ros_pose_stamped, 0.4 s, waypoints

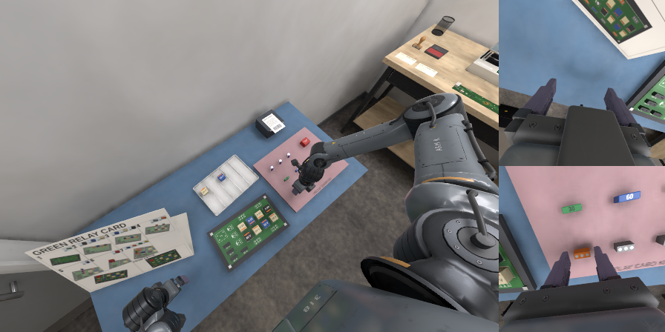R 283 -398 905, 0 0 -100, 3 -100 0, 46. L 276 250 960, 0 0 -100, 17 -99 0, 94. Base. Camera 209 -38 1738, 34 -27 -90, -61 -79 0
right_pose: {position: {x: 0.2830, y: -0.3977, z: 0.9049}, orientation: {x: -1.000, y: -0.014, z: 0.002, w: 0.001}}
right_gripper: {position: 0.0458}
left_pose: {position: {x: 0.2756, y: 0.2502, z: 0.9603}, orientation: {x: -0.996, y: -0.084, z: 0.000, w: 0.001}}
left_gripper: {position: 0.0940}
base: {forward: 0.0000, left: 0.0000, turn_left: 0.000}

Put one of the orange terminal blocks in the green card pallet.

right_pose: {position: {x: 0.2806, y: -0.3977, z: 0.8887}, orientation: {x: -1.000, y: -0.014, z: 0.001, w: 0.001}}
left_pose: {position: {x: 0.2757, y: 0.2505, z: 0.9601}, orientation: {x: -0.996, y: -0.084, z: 0.000, w: 0.001}}
base: {forward: -0.0001, left: 0.0001, turn_left: 0.000}
